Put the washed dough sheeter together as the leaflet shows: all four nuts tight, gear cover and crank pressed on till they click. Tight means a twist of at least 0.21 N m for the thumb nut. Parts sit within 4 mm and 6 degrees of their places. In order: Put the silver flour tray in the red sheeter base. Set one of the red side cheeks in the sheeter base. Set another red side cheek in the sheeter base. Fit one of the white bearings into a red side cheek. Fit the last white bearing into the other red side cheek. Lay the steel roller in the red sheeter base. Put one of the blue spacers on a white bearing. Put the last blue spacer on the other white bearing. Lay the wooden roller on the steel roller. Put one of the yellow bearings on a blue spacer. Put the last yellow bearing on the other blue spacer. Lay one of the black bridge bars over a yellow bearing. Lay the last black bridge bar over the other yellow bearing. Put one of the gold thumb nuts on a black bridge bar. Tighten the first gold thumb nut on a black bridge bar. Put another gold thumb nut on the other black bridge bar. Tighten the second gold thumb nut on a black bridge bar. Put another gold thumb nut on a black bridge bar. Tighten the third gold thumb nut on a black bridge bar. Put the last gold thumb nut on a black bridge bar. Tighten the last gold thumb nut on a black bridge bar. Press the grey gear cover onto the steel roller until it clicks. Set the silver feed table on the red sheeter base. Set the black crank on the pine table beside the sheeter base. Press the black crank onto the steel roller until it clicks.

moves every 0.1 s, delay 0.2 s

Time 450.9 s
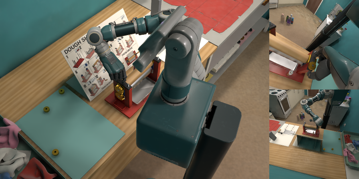C553 R478759463502600500571499430037t515511624i515582625m506544574r490540566l479539560e534698484

Rt500504500i500495500
Rt500503500
Rt500503500i500495500
Rt500504500i500496500
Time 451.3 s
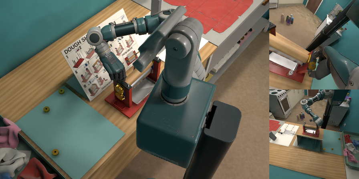C553 R478759463502600500571499430027t515517624i515575625m506543574r490540566l479539560e534698484

Rt500499500i500496500
R501499498i500496500
Ri500496500
Ri500496500
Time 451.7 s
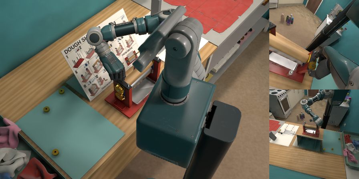C553 R478759463502600500571499430025t515518624i515571625m506543574r490540566l479539560e534698484

Ri500496500
Ri500496500
Ri500495500
Ri500495500
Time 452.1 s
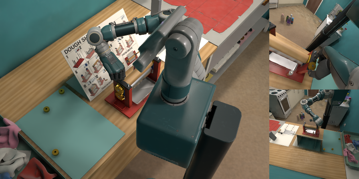C553 R478759463502600500571499430024t515516624i516566625m506543574r490540566l479539560e534698484

Ri500495500
Ri500495500
Ri500495500
Ri500495500
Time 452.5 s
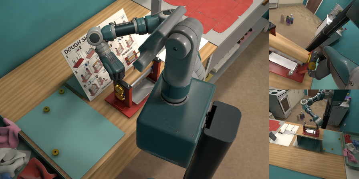C553 R478759463502600500571499430021t515516624i516560626m506543574r490540566l479539560e534698484

Rt500503500i500498499
Rt500508500i501494498m500500499r500500499l500500499
Rt501513499i502490496m500500497r500500497l500500497
Rt501515498i502487495l501500497
Rm500500497r500500497
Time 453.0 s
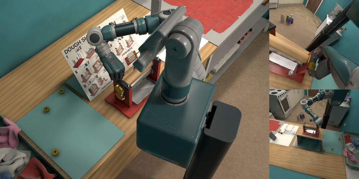C553 R478759462502600500571499430017t515518624i516557626m506544574r490540565l479539559e534698484

Rt501515497i502486495m500500497r500500497l501501498
Rm500500497l501500498
Rm500500497r500500497l500500498
Rm500500497l500500498
Rm500500497r500501497l500500498
hold
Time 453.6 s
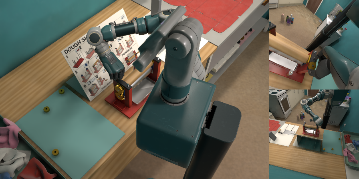C553 R478759463502600500571499430016t515519624i516557625m506544568r490540560l479539554e534698484

Rm500500497r500501498l500501498
hold
hold
Rm500501499r500501499l500501499
hold
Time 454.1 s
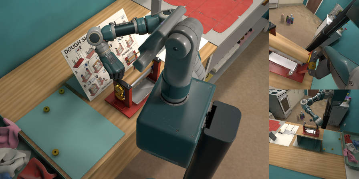C553 R478759463502600500571499430016t515519624i516557625m506544564r490541557l479541552e534698484

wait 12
R501499498500502500500
R501499498500507500500
R500500499500510500500
R500500499500512500500
R501499499500512500500
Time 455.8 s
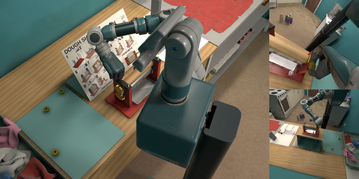C553 R478759462502600500570499429017t514519624i516556625m506545563r490542556l478541551e535698484

R501499499500512500500
R500500499500512500500t506515497r499501499
R500499498500512500500
R500499499500512501500t509515498
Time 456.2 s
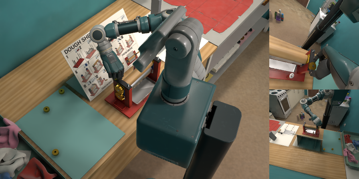C553 R478759463503600500556498417017t510519624i516556625m506545563r490542556l478541551e538697484

R500499499500510501500
R500499499500508500500t511516498
R500499498500506500500
R499500498500504500500t503514498
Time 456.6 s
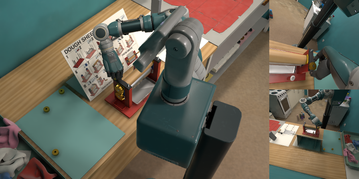C553 R478759462502600499543498410017t510518624i516556625m506545563r490543556l478541551e541696485

R500499498501504501500
R500499498500504501500
R500499498500504500500
R500500498500504500500
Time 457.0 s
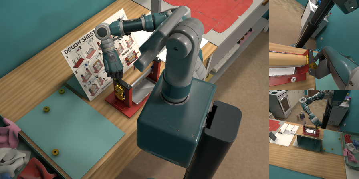C553 R479759462502600499537498407015t516521625i516556625m506545563r490543556l478541551e543696485

R500500498500504500500
R501499498500506500500
R501499498500509500500
R501499498500511500500
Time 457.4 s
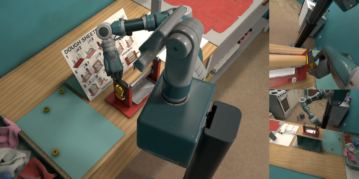C553 R479759462502600499532499405015t515521625i516555625m506545563r490543556l478541551e544695485

R500499498500496500500
hold
Rt505514497i502490496
hold
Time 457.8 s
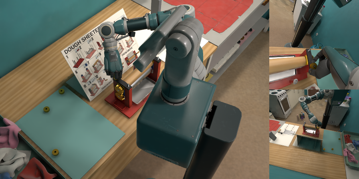C553 R479759462502600499521498402014t514521625i516554625m506545563r490543556l478541551e546695485

hold
R501499498t501507499i500495498
Rt499500500i499500500
Rt500499500i500501500
Rt501499500i500502500
Rt501498500i500502500
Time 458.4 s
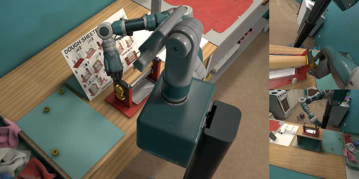C553 R479759462502600499530498404015t515520625i516554625m506545563r490543556l478541551e545695485

Rt500498500i499503500
Rt500493499i499515500m500498503r500499504l500500502
Rt500490499i499522500m500499503l500499503
Rt499489500i499522501m500499507r500498507l501498506
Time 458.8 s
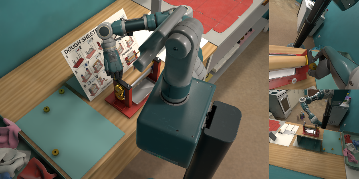C553 R479759462502600499530498404019t516517625i516556625m506545563r490543556l478541551e545695485

Rt499494500m500499507l500499503
Rt500499500i500506500m500500506r500501503
Rt500503500m500500504r500500502l500500502
Rt500504500r500500502
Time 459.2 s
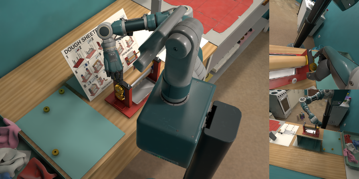C553 R479759462502600499530498404041t515506624i515581626m506543571r490541563l478540556e545695485

Rt500504500r500499502
Rl501500502
hold
hold
Rl500499501
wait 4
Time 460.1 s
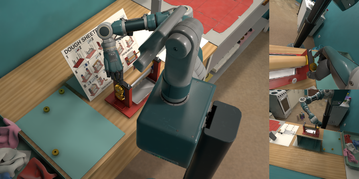C553 R479759462502600499529498404037t515511624i515583625m506543574r490540566l479539560e545695485

hold
R500500499500495500500
R500500499500486500500
R499500499500480500500
R499499498500477500500
R499499498501477500500
R500499498501476500500
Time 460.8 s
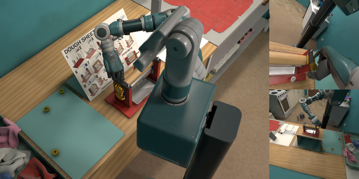C553 R479759462502600499544498410037t515511624i515583625m506543574r490540566l479539560e541697484

R500500498500481500500
hold
hold
R501499499501500500500
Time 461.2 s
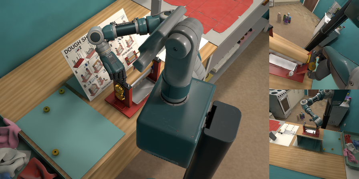C553 R478759462502600500569498428037t515511624i515583625m506543574r490540566l479539560e535699484

hold
hold
hold
hold
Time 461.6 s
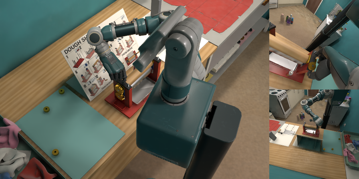C553 R478759462502600500571499430037t515511624i515583625m506543574r490540566l479539560e535699484

Rt500505500i500495500
hold
Ri500495500
Rt500504500i500495500
Ri500495500
Rt500504500i500495500
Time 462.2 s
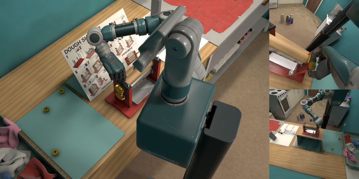C553 R478759462502600501571499429029t515516624i515577625m506543574r490540566l479539560e535699484

Rt500499500i500495500
Ri500495500
Ri500495500
Rt500499500i500495500
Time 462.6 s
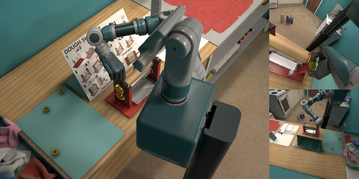C553 R478759463502600501571499429025t515517624i515571625m506543574r490540566l479539560e535699484

Ri500495500
Ri500495500
Ri500495500
Ri500495500
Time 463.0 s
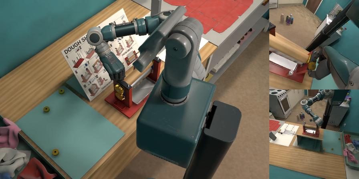C553 R478759462502600501571499429023t515516624i516565626m506543574r490540566l479539560e535699484

Ri500495500
Ri500494500
Ri501494500
Rt500502500i500496500
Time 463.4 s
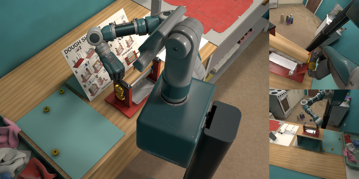C553 R478759462502600501571499429020t515516624i516559626m506543574r490540566l479539560e535699484

Rt500510499i501492497m500500499l500501499
Rt501518497i503485493m500500497r500500497l501500497
Rt502523495i504480490l501500497
Rm500500497r500500497l501500497
Rt502522495i504479491m500500497r500500497l501500497
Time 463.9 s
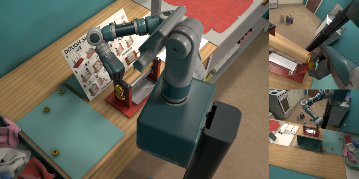C553 R478759462502600500571499429017t515518624i516556626m506543573r490540565l479539559e535699484

Rm500500497
Rm500500497r500500497l500500498
hold
Rm500500497r500501497l500501498
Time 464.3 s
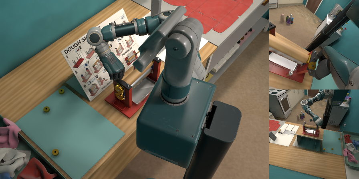C553 R478759462502600501571499429016t514519624i516556625m506543570r490540561l479539555e535699484

hold
Rm500500497r500501498l500501498
hold
hold
Rm500501498r500501499l500501499
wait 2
Rr500502499
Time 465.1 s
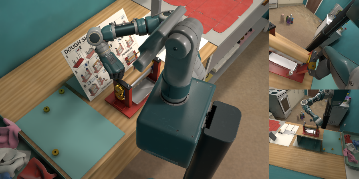C553 R478759462502600501571499429016t514519624i516556625m507544563r490542557l478541551e535699484

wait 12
R501499499500502500500
R501499499500507500500
R501499499500511500500
R501499499500512500500
R500499498500512500500t505525494i504476489
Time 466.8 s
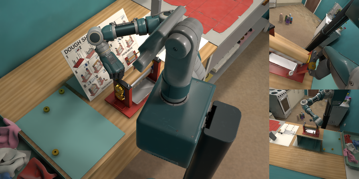C553 R478759463502600500568499427016t514519624i516556625m507545563r490543556l478541551e535699484

R500499498500512500500t507527493i505474488
R501499499500512500500t508529492i505472486
R501499499500512500500t509530492
R501499499500512500500
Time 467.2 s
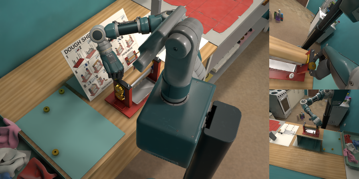C553 R478759462503600500555498417016t511519624i518556626m507545563r490543556l478541551e538698484

R500499499500510500500
R500499499500507500500t514530492i505473487
R500499499500505500500
R500499499500505500500t517530492
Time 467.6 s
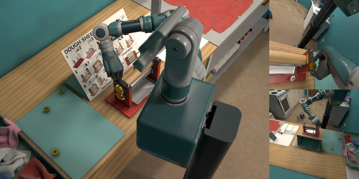C553 R478759462503600499542498409015t507520623i517555625m507545562r490543556l478541551e541697484

R500499499501505501500
R501499499500499500500
Rt518531492i505474487
hold
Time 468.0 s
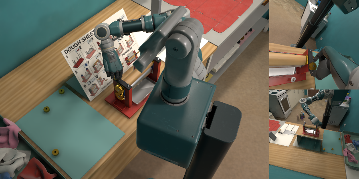C553 R478759462503600499537498407015t507519623i517555626m507545562r490543556l478541551e542697484

Rt519531491
hold
Rt515526494i504479490
R500500498t504510499i501492497
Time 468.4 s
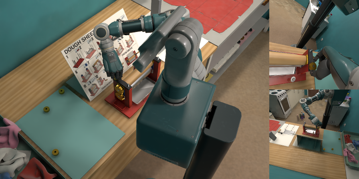C553 R478759462503600499540498408016t508519624i516555626m507545562r490543556l478541551e542697484

Rt491496500i500501500
R499499498t490496500i500501500
Rt491496499i500502500
Rt495497499i500502500
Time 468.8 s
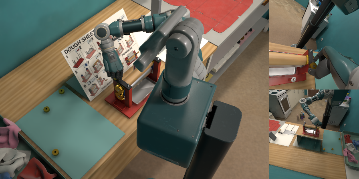C553 R479759462504600499539498408015t517520624i516556626m507545562r490543556l478541551e542697484

Rt498496499i499506499m500500501r500499501l500500501
Rt503494500i499518499m500499505r500498504l500499503
Rt505491501i499524499m500497506r500499503l501497504
Rt506491501i500519500m500499507r500498506l501498505
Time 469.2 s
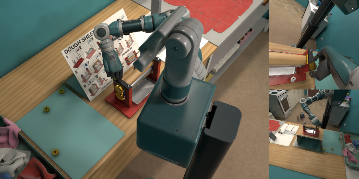C553 R478759462503600499539498408022t508515623i516559626m507545563r490543556l478541551e542697484

Rt504495500i500509500m500500506r500499504
Rt502500500m500501505r500500504l500500503
Rt501503500r500500502
Rt501505500r500500502l500500502
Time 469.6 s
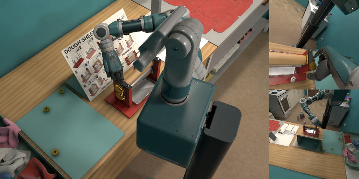C553 R478759462503600499539498408042t514505624i515583625m507543571r490541562l479539556e542697484

Rt500504500r500500502
Rr500500502
Rr500499501l500500501
hold
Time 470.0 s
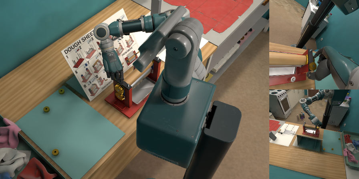C553 R478759462503600499539498408038t515510624i515583625m507543574r490541565l479539559e542697484

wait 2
R499499500501502501500t500505500i500494500
R498499502501504502500
R497499502501505503500
R497499502501504502500t500504500i500497500
Rt500501500
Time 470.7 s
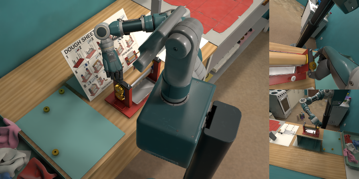C553 R478759463502600499537499407032t515514624i515579625m507543574r490540566l478539560e542697484

Rt501505500i501494500m500500499r500500499l501500499
Rt500499500i500500501m500500501r499500500l501500500
Rt500505500i500495500m499500500
Rt500500501i499502500m500500501r500500501
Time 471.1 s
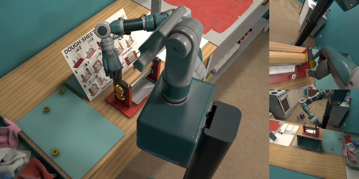C553 R477759464500600500533500406028t515517624i515576625m507543574r490540566l478539560e543697484

Rt500501500
Rt500499500
hold
R500499499t500499500
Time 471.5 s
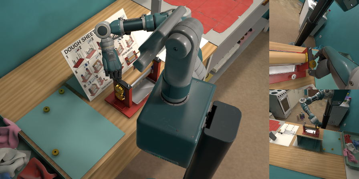C553 R477759464500600500533500406025t515519625i515575625m507543574r490540566l479539560e543697484

Rt500505500i500495500
hold
Rt500505500i500495500
Rt500505500i500495500
Rt500504500i500495500
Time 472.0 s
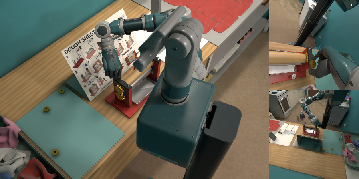C553 R477758464500600500533500406019t515523624i515571625m507543574r490540566l479539560e543697484

Rt500504500i500494500
Rt500501500i500499500
Rt501514496i502486496m500500498r500500498l500500499
Rt503528490i505472489m500500497r500500497l500500498
Rt504538483i507463482m500500497r500500497l501500497
Rm500500497r500500497
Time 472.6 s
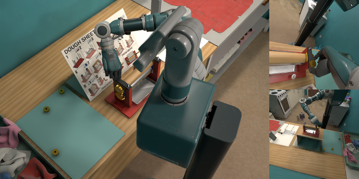C553 R477758464500600500533500406013t515527625i515567626m507543574r490540566l479539559e543697484

Ri506463482m500500497r500500497l501500497
Rm500500497r500500497
Rm500500497r500500497l500500498
Rm500500497r500500497l500500498
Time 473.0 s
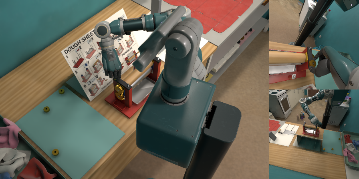C553 R476759464500600500533500406010t516529624i515565625m507543569r490540561l480539555e543697484

R501499498500501501500
R501499498500503501500m500500497r500501498l500501498
R501499498500505500500
R501499498500507500500
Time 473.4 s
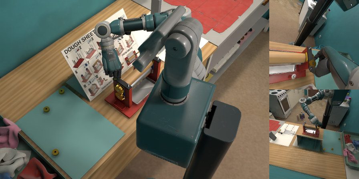C553 R476759464500600500533500405010t516529624i515565625m507543566r491539558l479539553e543697484

R501499498500508500500m500501498r499501499l500501499
R501499498500507500500
R500499498500507500500
R500499498500507500500t506537483r500502499l500501499
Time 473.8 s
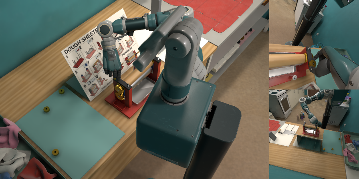C553 R477759464500600500524500403010t514529624i516565625m507544564r490541557l479540552e546696484

R500499498500508500500
R500499498500508500500
R500499498501508500500
R500499498501507500500
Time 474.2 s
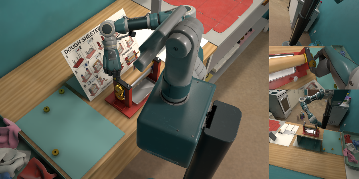C553 R477759464500600500513500401011t512529624i516565625m507545563r490543556l478542551e548695484

R499499499500507501500t510537483
R499499499500508501500
R499498499500508500500
R499499498500508500500t512537483
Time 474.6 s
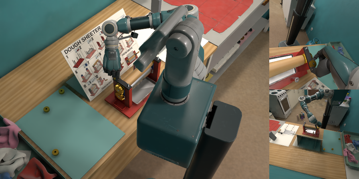C553 R477759464500600500503500400010t511529624i517565625m507545563r490543556l478542551e550694484

R499499498500508500500
R499499498500506501500
R499499499500504501500t514537482i505465482
R499499499501503501500
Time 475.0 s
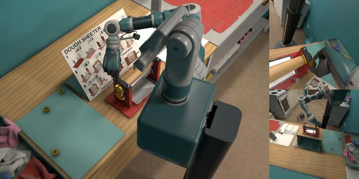C553 R477759464501600500492500400010t510529624i517564625m507545563r490543556l478542551e552693484

R499499498501503500500
R499498499500503500500t515538482i505466483
R500498499500503500500
R500499498500500500500t516538482
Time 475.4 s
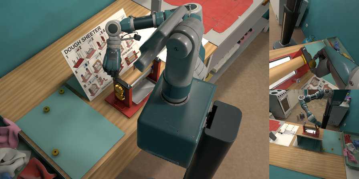C553 R477759463500600500489500401010t510529624i517564625m507545563r490543556l478542551e553692484

hold
Rt517538482
hold
hold
